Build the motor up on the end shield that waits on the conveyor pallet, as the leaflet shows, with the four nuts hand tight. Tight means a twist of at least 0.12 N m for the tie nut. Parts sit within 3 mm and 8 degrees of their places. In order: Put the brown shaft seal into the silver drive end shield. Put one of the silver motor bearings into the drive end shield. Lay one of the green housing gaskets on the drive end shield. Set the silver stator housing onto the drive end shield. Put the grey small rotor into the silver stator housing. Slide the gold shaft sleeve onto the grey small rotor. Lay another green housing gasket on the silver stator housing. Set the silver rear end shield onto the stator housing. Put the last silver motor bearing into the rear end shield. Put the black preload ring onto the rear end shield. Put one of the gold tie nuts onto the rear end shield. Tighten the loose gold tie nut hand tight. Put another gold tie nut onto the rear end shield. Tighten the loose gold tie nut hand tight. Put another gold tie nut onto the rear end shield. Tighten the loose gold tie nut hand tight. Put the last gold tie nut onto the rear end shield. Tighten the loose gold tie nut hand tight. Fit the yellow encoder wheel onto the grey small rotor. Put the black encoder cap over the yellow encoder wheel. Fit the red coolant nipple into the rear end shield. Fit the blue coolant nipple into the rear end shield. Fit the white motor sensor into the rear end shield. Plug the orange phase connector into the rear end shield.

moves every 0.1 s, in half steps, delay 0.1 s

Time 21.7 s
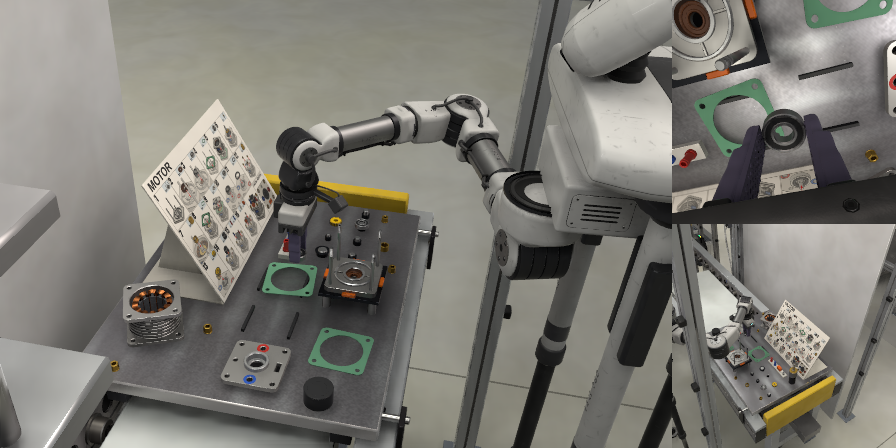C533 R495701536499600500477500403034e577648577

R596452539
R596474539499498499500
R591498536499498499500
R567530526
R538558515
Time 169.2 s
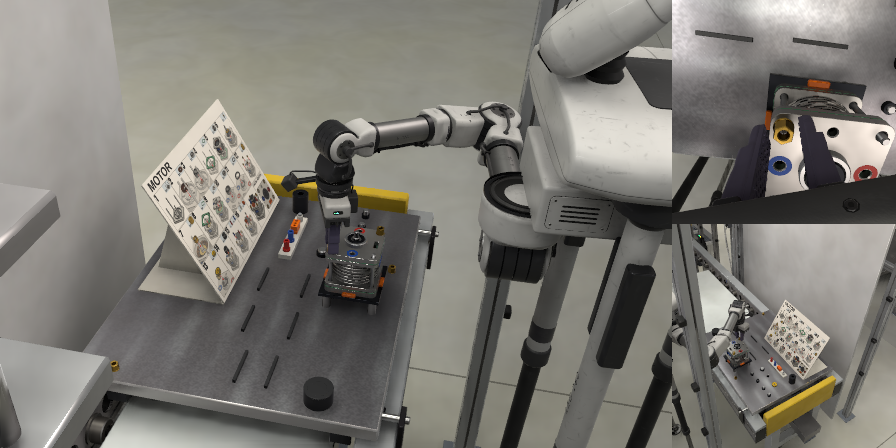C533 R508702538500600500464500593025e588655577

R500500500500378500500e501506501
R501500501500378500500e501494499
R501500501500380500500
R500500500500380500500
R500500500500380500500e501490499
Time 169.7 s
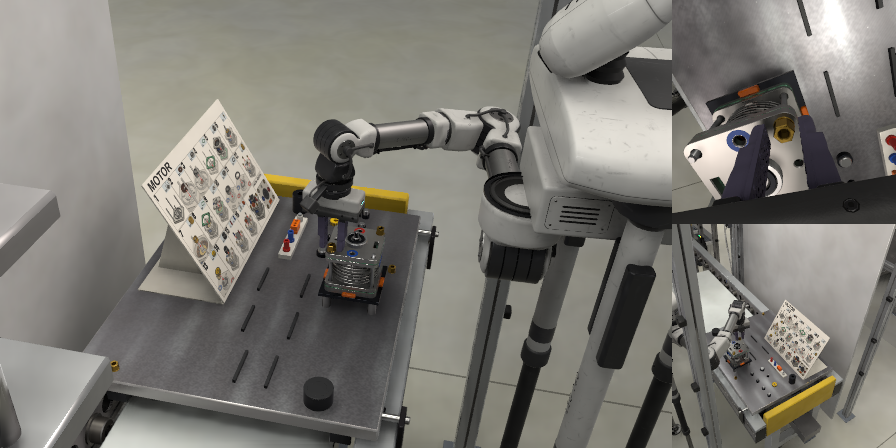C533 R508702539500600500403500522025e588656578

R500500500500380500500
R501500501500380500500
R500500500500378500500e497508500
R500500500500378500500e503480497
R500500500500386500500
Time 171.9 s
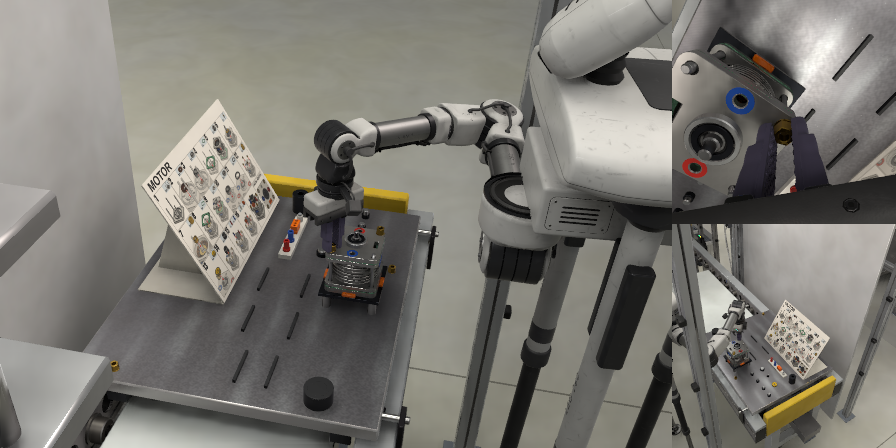C533 R508702538499600500409500458014e590650577

R500502503500622500500
R500502503500624500500
R500502503500624500500
R501502501500624500500
R503502503500622500500
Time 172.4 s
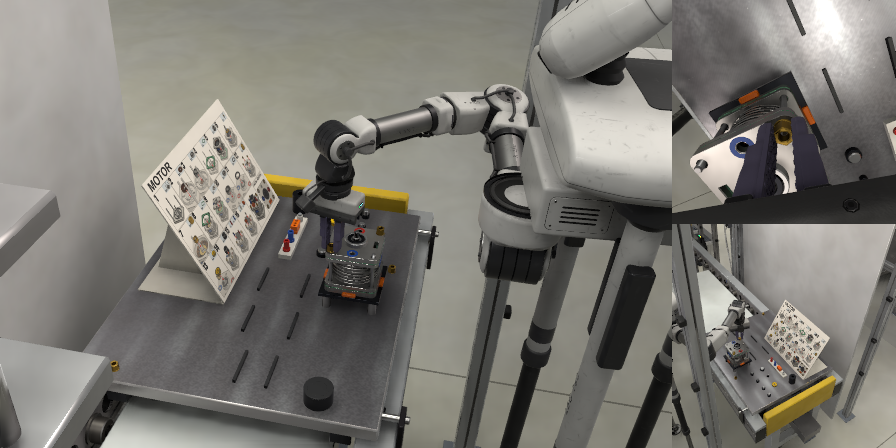C533 R508702538500600500421500561014e590641575

R503502503500622500500
R503502503500622500500e501478493
R501502501499622499500e500490497
R501502501499622499500e500488497
R501502501500624500500e500502500
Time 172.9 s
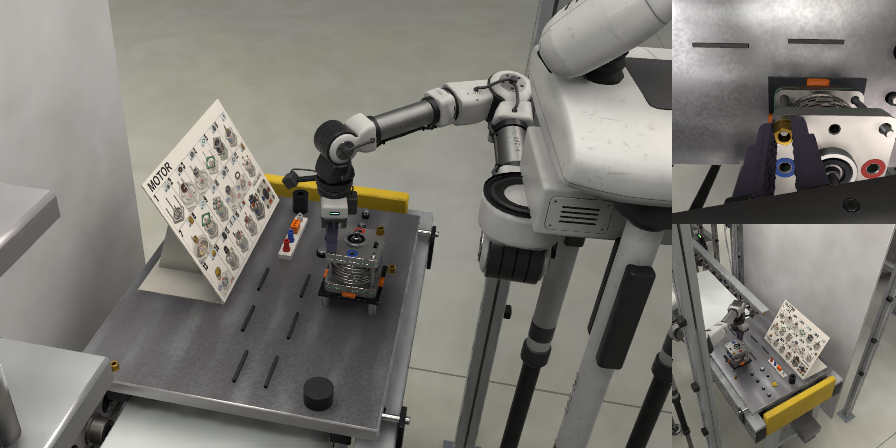C533 R508703538500600500518500598014e591635573

R503500500501624499500
R503500500500622500500e500510503
R503500500500622500500e499504501
R503500500499622499500e499496499
R501500499499622499500e501500501
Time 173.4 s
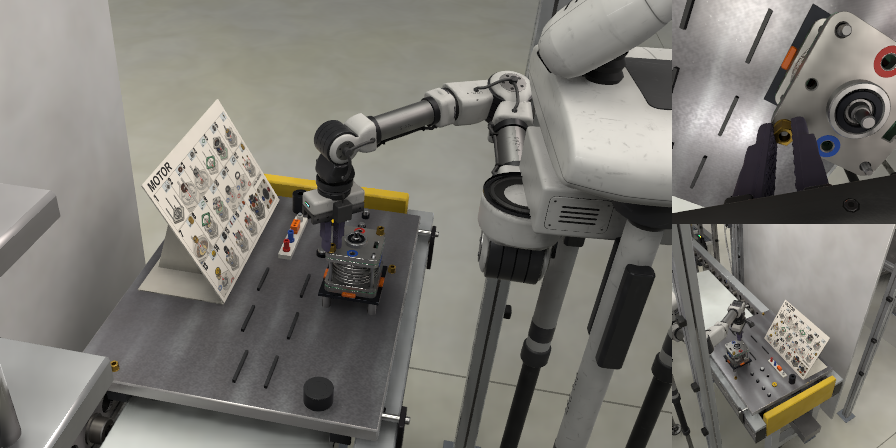C533 R508703538499600500596501529014e591635573

R500500500500622500500
R500500500500620500500e500474492
R500502500500612500500
R500500500500572500500
R500500500500528500500
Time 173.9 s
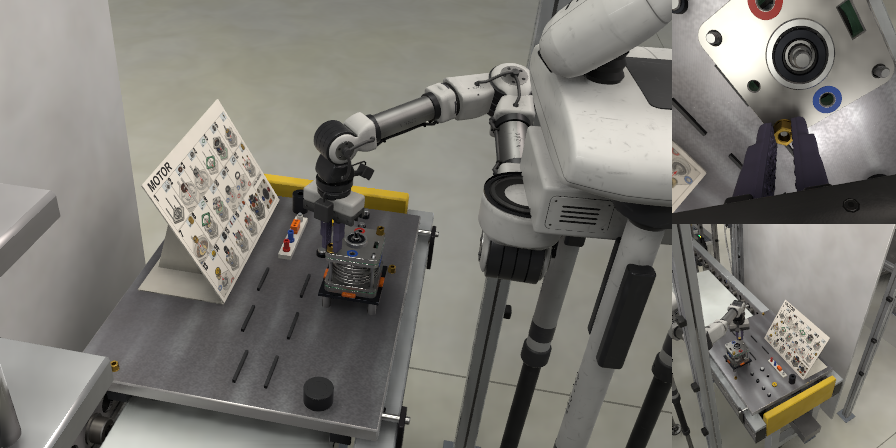C533 R508703538500600500574500432014e591629571

hold
hold
R500500500500500500514
R500500500500500500511
hold
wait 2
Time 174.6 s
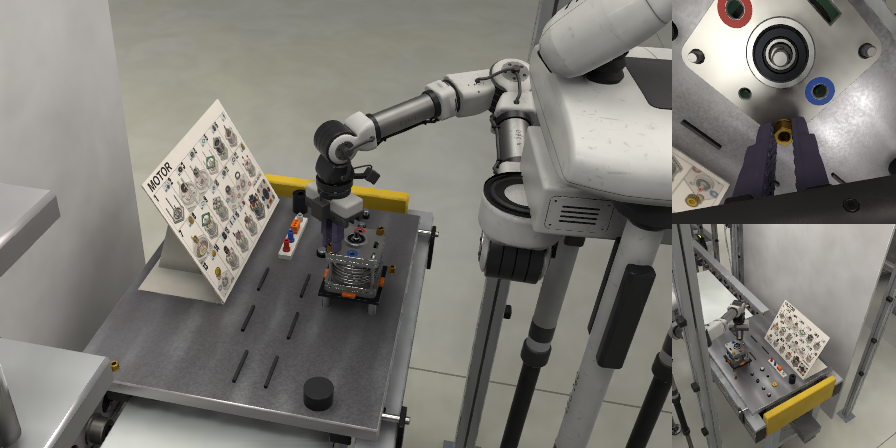C533 R508703538500600500570500429021e591629571

hold
R500500500500492500500
R500502500500452500500
R500502500500408500500
R500500500500384500500
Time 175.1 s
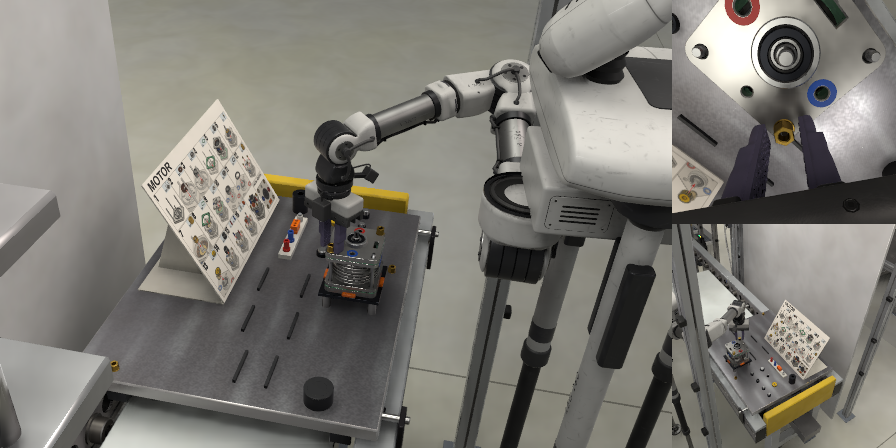C533 R508703538500600500584500446025e591632572

R500500500500380500500e499546516
R500500500500380500500
R499502501500380500500
R500500500500378500500
R500500500500378500500
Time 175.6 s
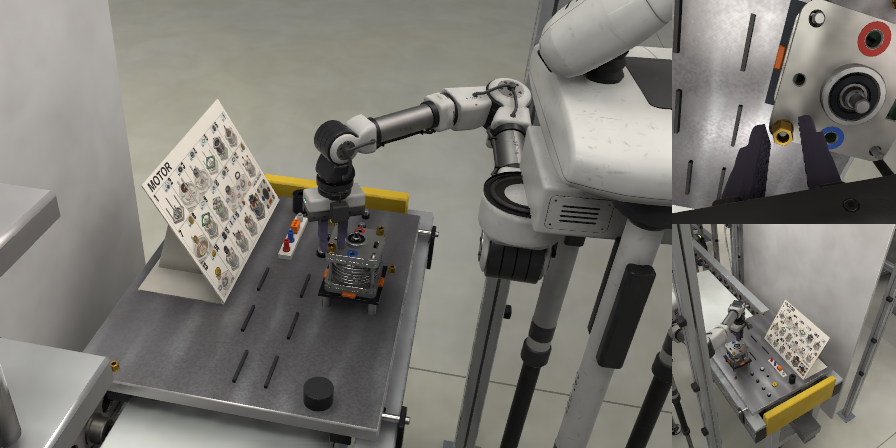C533 R508703538500600500587500549025e591643575

R500500500500380500500
R500500500501380499500e492540509
R500500500501380499500
R500500500500380500500
R500500500500378500500
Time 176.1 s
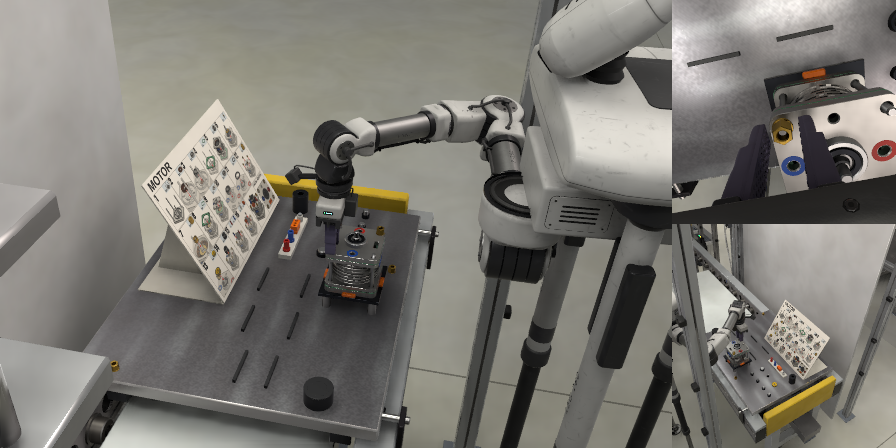C533 R508703538501600500497500600025e589652577

R500500500500378500500
R500500500500380500500
R500500500500380500500
R500500500500378500500e503496500
R500500500500378500500e501490499
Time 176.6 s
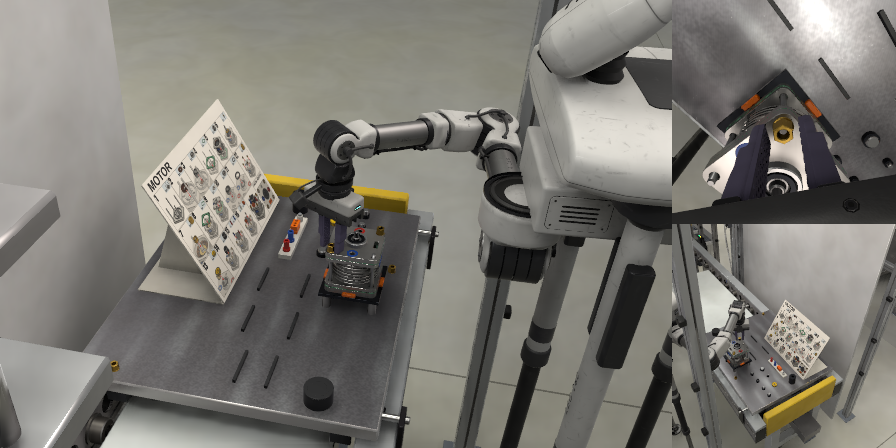C533 R508703539500600500415500553025e588658578

R500500500500380500500
R500500500500380500500e497508500
R500500500500380500500e500484497
R500500500500380500500
R500500500500380500500
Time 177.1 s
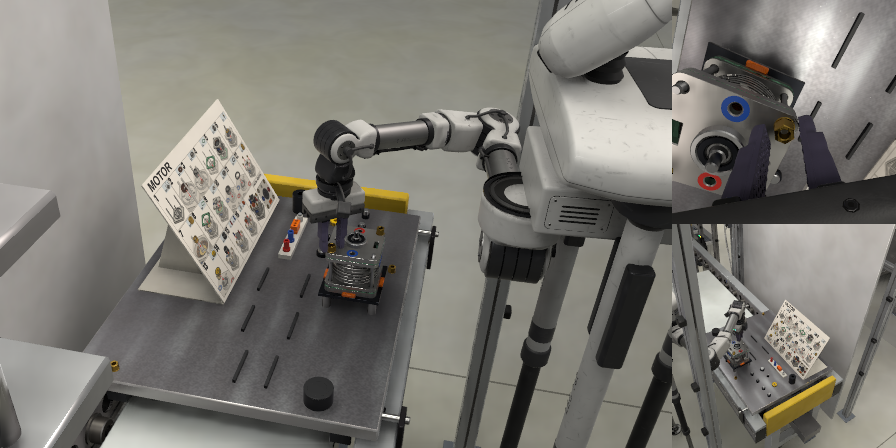C533 R508703538500600500420500440025e589656578

R500502500500386500500
R500502500501426499500
hold
R500498500500496500500
hold
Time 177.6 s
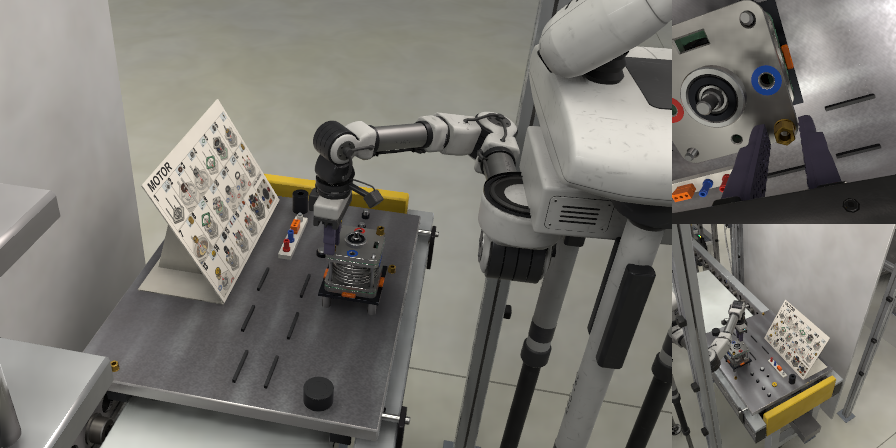C533 R508703538500600500473500404025e588659578

R500500500
R500500500500500500475
hold
R500500500
hold
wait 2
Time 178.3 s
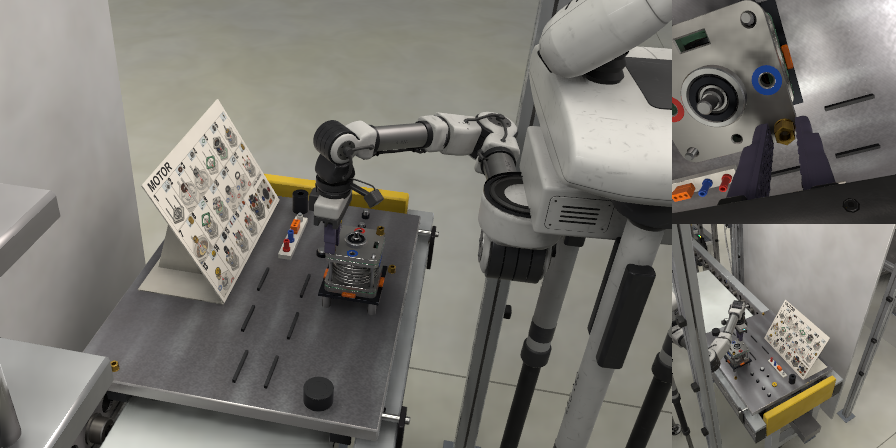C533 R507703538500600500473500404015e588660578

R501500501500508500500
R500500500500548500500
R500500500500590500500
R500500500500610500500
R500500500500614500500
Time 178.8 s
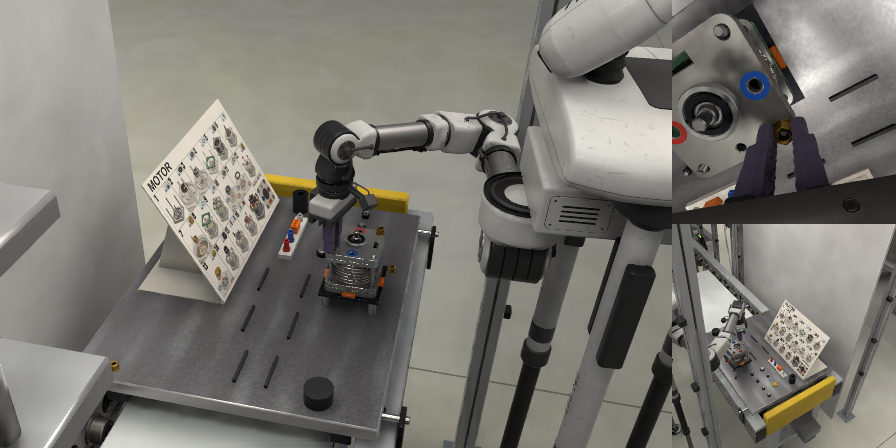C533 R507703538500600500436500423014e588656578

R501500501500616500500
R501500501500616500500
R501500501500616500500
R501500501500616500500
R501500501500616500500
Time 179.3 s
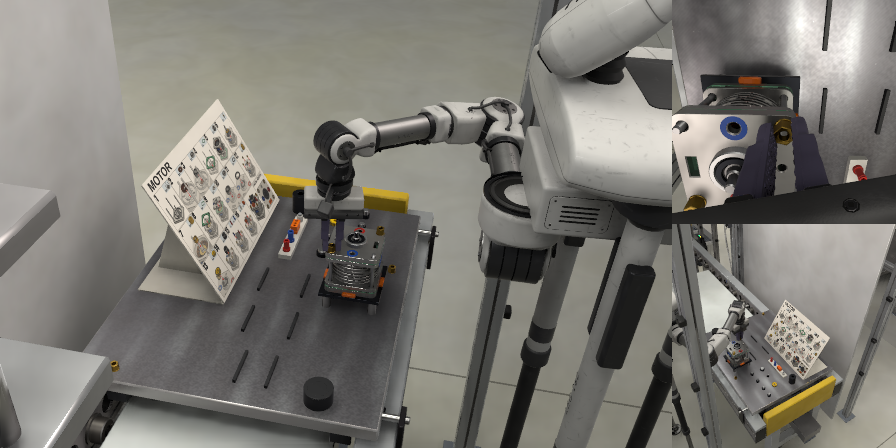C533 R508703538500600500400500506014e589650577

R501500501500614500500
R501500501500614500500
R501500501500616500500
R501502501500616500500
R501502501500616500500
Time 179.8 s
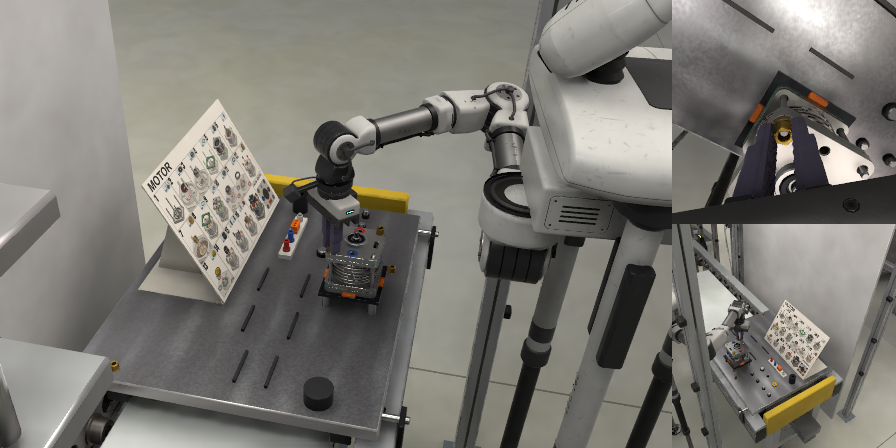C533 R508703538500600500465500594014e590640574

R501500501500616500500
R501500501500616500500e503482494
R501500501500616500500e501498499
R501500501500612500500
R501500501500594500500e500498500
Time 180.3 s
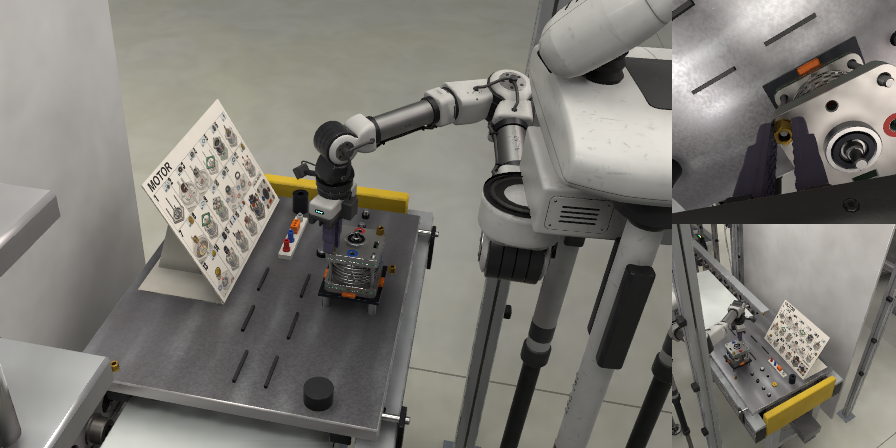C533 R508703538500600500555500584014e591635573

R501500501500576500500e500514506
R501500501500566500500
R501500501500566500500
R501500501500566500500e501488496
R501500501500560500500e499516504
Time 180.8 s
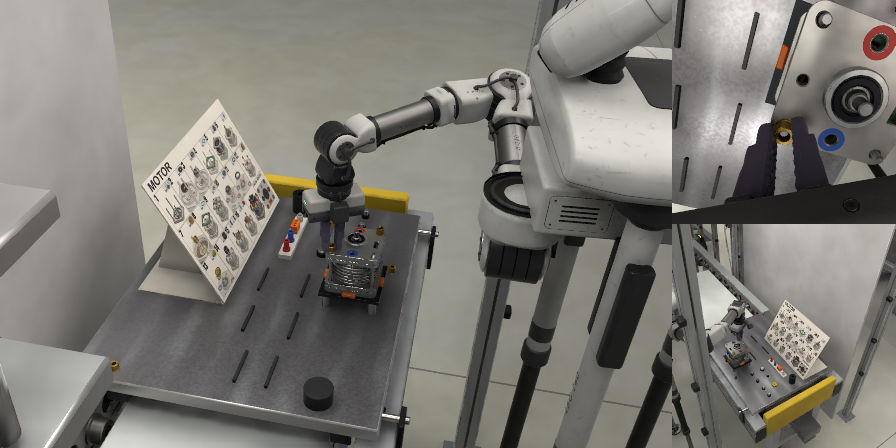C533 R508703538499600500596500528014e591634573

R501500501500540500500
Re499514504
R501500501
hold
R501500501499504499500
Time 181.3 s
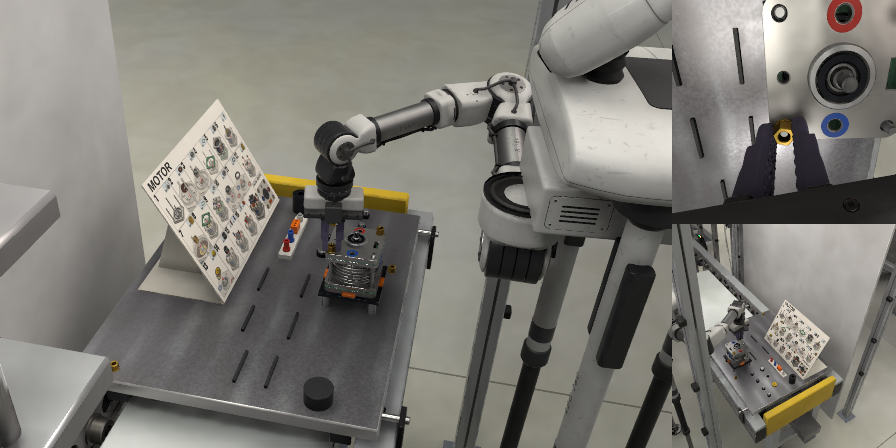C533 R508703538499600500600501499015e591637574

R501500501499518499500
R501500501500534500500
R500500500500542500500
R500500500500542500500
R500500500500526500500
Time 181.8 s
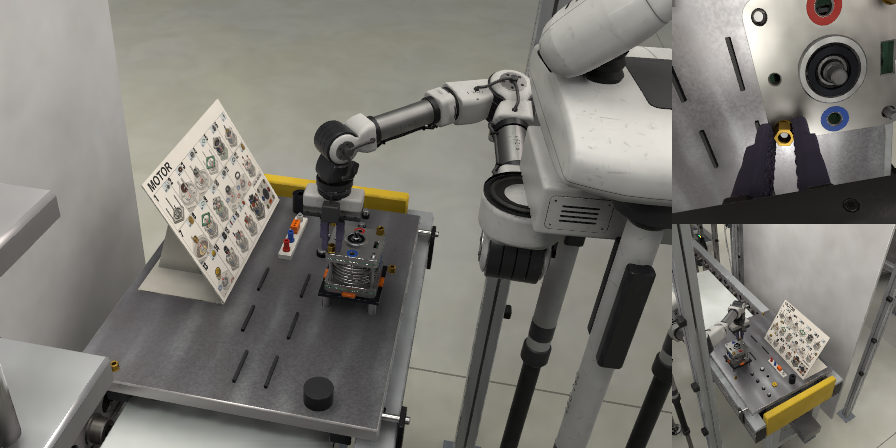C533 R508703538499600500598501479016e591635573

R500500500500510500500
hold
hold
R500500500500500500514
R500500500500500500510
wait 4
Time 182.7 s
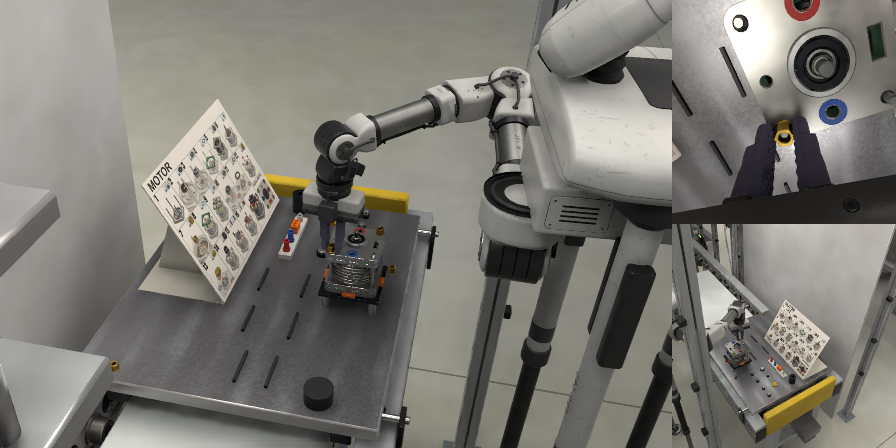C533 R508703538500600500595500468016e591634572

hold
hold
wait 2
R497474497500498500503
R489448492500492500500e487504501
R466444483500474500500e456522510
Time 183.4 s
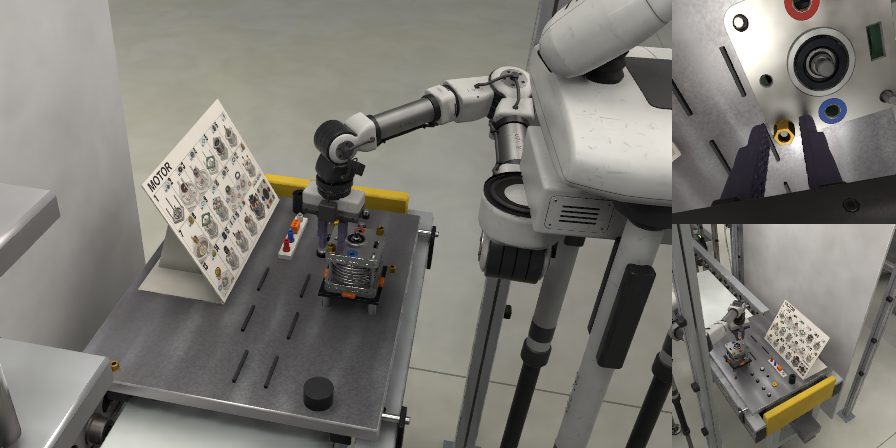C533 R508701538500600500595500469026e591633572

R442458471500454500500e422524510
R419476460500436500500
R405492451500426500500
R401506447500424500500
R401516447500424500500
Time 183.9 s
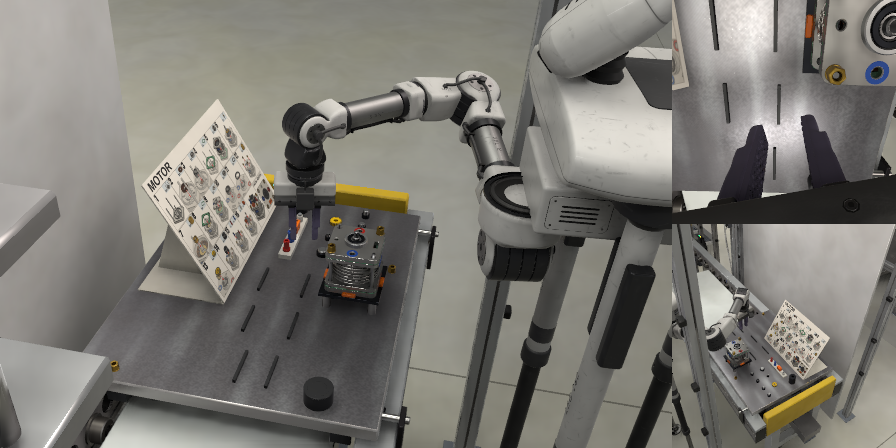C533 R489692529500600500598500519029e564638573

R402524448501424501500
R404528450501424501500e394518465
R405532451501424501500e401520461
R408536451499424501500
R408536451499424501500
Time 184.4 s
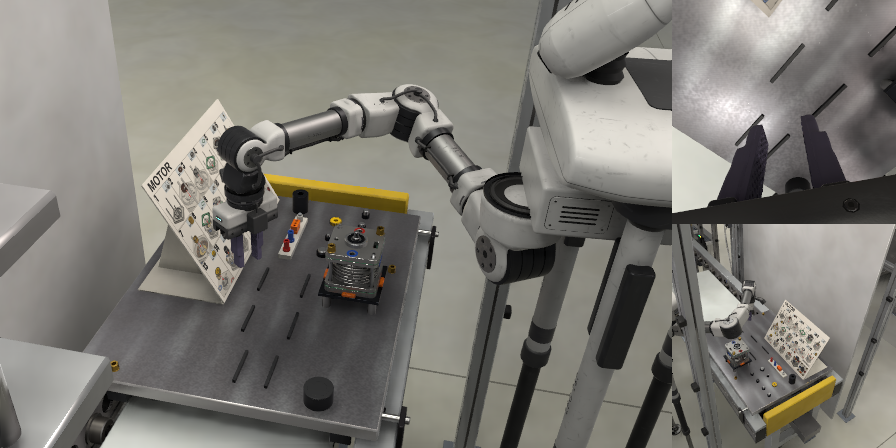C533 R466698517501600500569499573029e541642566

R406536455500426503500
R406538455501426501500
R406540455501428501500
R406544453500428503500
R406546453499428501500
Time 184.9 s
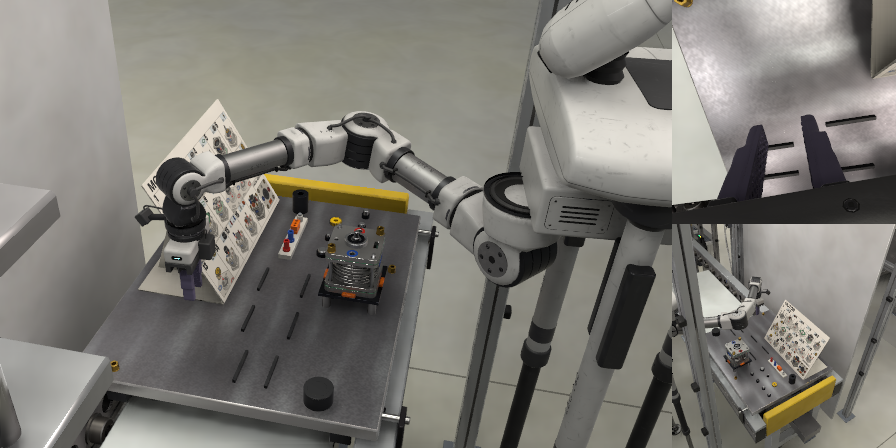C533 R440708503501600500502500600029e515653548

R406548453499428501500
R408548454500430503500
R412552458500432503500
R421554461501436501500
R438552472501450501500
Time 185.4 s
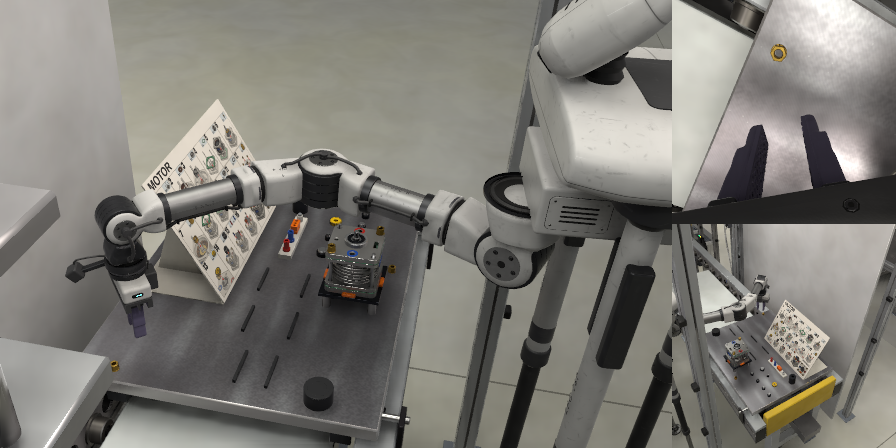C533 R416721491501600500442501582029e498662522

R456542482500468503500
R477526494500484503500
hold
hold
R499500501
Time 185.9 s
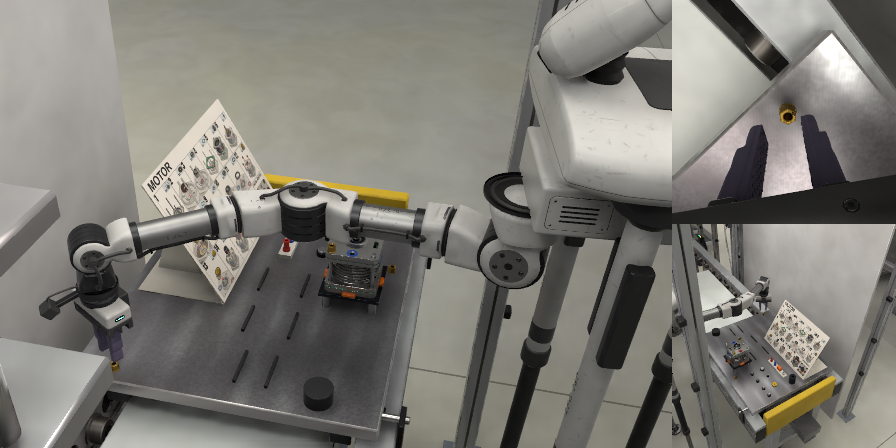C533 R409728487501600500426501568029e495665513

hold
R500502500500504500500
R500512503500514500500
R501522504500524500500
R500528506500528500500
